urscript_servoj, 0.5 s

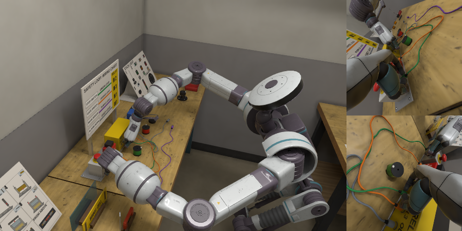R joints -39 142 69 94 86 -53 -27, 864 -148 840, 33 -42 -84, 26 90 -35, 1, tips 24 42 134, 27 71 135, 9 56 79. L joints 112 36 -70 75 108 -62 -81, 916 98 842, 39 -16 -91, 21 97 -9, 1, tips 26 -42 133, 27 -72 135, 9 -56 79. Torso joints 273. Base. Camera 638 1125 1838, -2 -85 -53, -100 -3 8
servoj([-0.6787, 2.4758, 1.1967, 1.6364, 1.4977, -0.9222, -0.4797]) # right
rq_move(252) # right
set_thumb([0.024, 0.042, 0.134]) # right
set_index([0.027, 0.071, 0.135]) # right
set_middle([0.009, 0.056, 0.079]) # right
servoj([1.9539, 0.6362, -1.2174, 1.3064, 1.8925, -1.0813, -1.4054]) # left
rq_move(253) # left
set_thumb([0.026, -0.042, 0.133]) # left
set_index([0.027, -0.072, 0.135]) # left
set_middle([0.009, -0.056, 0.079]) # left
set_torso([0.273])
set_base([0.000, 0.000, 0.0000])

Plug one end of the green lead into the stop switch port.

servoj([-0.6604, 2.4555, 1.1633, 1.7156, 1.3279, -0.8583, -0.4065]) # right
rq_move(255) # right
set_thumb([0.024, 0.048, 0.131]) # right
set_index([0.028, 0.067, 0.134]) # right
servoj([1.9537, 0.6340, -1.2174, 1.3030, 1.8933, -1.0824, -1.4072]) # left
rq_move(255) # left
set_thumb([0.026, -0.051, 0.129]) # left
set_index([0.029, -0.063, 0.130]) # left
